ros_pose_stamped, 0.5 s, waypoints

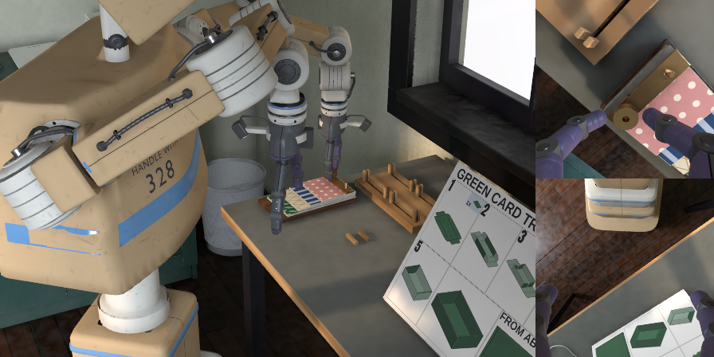R 283 22 313, 0 0 -100, 0 100 0, 126, tips 0 -74 146, 0 74 147. L 236 649 54, 0 0 -100, -3 -100 0, 34, tips 0 26 146, 0 -25 146. Base. Camera 588 -1194 1015, -24 85 -46, 97 26 -2
right_pose: {position: {x: 0.2830, y: 0.0220, z: 0.3132}, orientation: {x: 0.000, y: -1.000, z: 0.001, w: 0.001}}
right_gripper: {position: 0.1261}
right_thumb: {thumb_x: 0.0000, thumb_y: -0.0744, thumb_z: 0.1461}
right_index: {index_x: 0.0000, index_y: 0.0736, index_z: 0.1467}
left_pose: {position: {x: 0.2356, y: 0.6489, z: 0.0541}, orientation: {x: 1.000, y: -0.015, z: -0.002, w: 0.001}}
left_gripper: {position: 0.0344}
left_thumb: {thumb_x: 0.0000, thumb_y: 0.0256, thumb_z: 0.1458}
left_index: {index_x: 0.0000, index_y: -0.0254, index_z: 0.1463}
base: {forward: 0.0000, left: 0.0000, turn_left: 0.000}

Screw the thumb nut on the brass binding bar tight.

right_pose: {position: {x: 0.2831, y: 0.0220, z: 0.3132}, orientation: {x: 0.000, y: -1.000, z: 0.001, w: 0.000}}
left_pose: {position: {x: 0.2339, y: 0.6484, z: 0.0531}, orientation: {x: 1.000, y: -0.016, z: -0.002, w: 0.001}}
left_gripper: {position: 0.0207}
left_thumb: {thumb_x: 0.0000, thumb_y: 0.0182, thumb_z: 0.1458}
left_index: {index_x: 0.0000, index_y: -0.0183, index_z: 0.1463}
base: {forward: 0.0001, left: 0.0000, turn_left: 0.000}
